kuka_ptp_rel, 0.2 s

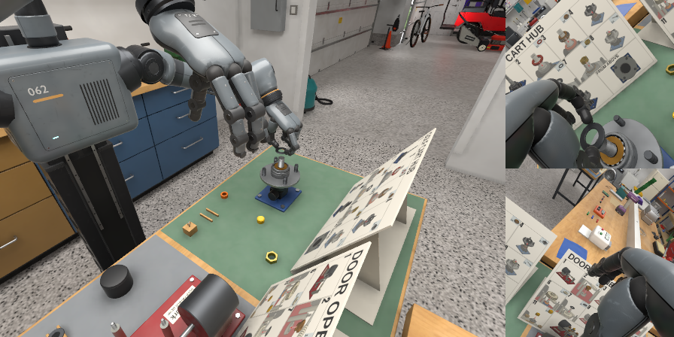R joints 98 39 -52 73 -114 95 -130, 611 22 404, 0 0 -100, 100 0 0, 96, tips 17 -13 122, 29 106 123, 6 107 125, -18 107 121. L joints -3 67 6 131 54 -74 32, 508 348 171, 2 -1 -100, -100 6 -2, 16, tips 17 -24 108, 26 -69 109, 6 -45 64, -14 -42 56. Torso joints 685. Camera 843 -201 554, -52 64 -57, 78 63 0

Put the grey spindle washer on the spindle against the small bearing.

L: PTP_REL {A1 -0.93, A2 -0.69, A3 -0.83, A4 -0.57, A5 -1.32, A6 1.34, A7 -0.53}
L: GRIP(0.7)
